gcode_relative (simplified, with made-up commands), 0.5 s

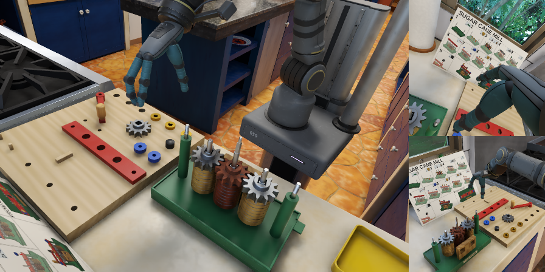R 564 -48 233, 4 25 -97, 99 -10 1, 81, tips 12 -9 103, 18 87 105, 3 88 105. Base. Camera 846 267 471, -63 -48 -61, -67 74 11

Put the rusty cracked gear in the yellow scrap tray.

G91 G1 X-30.0 Y89.4 Z1.6 A5.6 B-0.2 C-3.8 S80.6
